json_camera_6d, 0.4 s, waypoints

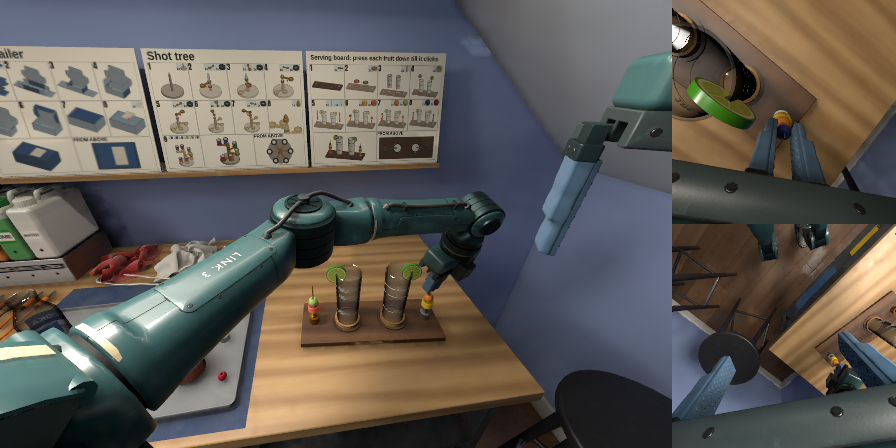R 225 23 175, 0 88 48, -90 -21 38, 110. L 218 138 562, -12 74 66, 87 -23 43, 15. Base. Head 26 29. Camera 510, 0 -88 -48
{"right": {"position": [0.225, 0.023, 0.175], "rotation": [-0.435, 0.431, -0.790, -0.900, -0.210, 0.381], "gripper": 0.110}, "left": {"position": [0.218, 0.138, 0.562], "rotation": [-0.472, -0.628, 0.619, 0.873, -0.235, 0.427], "gripper": 0.015}, "base": [0.000, 0.000, 0.000], "head": [0.450, 0.499]}

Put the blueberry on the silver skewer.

{"right": {"position": [0.225, 0.023, 0.175], "rotation": [-0.435, 0.431, -0.790, -0.900, -0.210, 0.381], "gripper": 0.110}, "left": {"position": [0.217, 0.152, 0.570], "rotation": [-0.472, -0.628, 0.619, 0.873, -0.235, 0.427], "gripper": 0.008}, "base": [0.000, 0.000, 0.000], "head": [0.449, 0.499]}
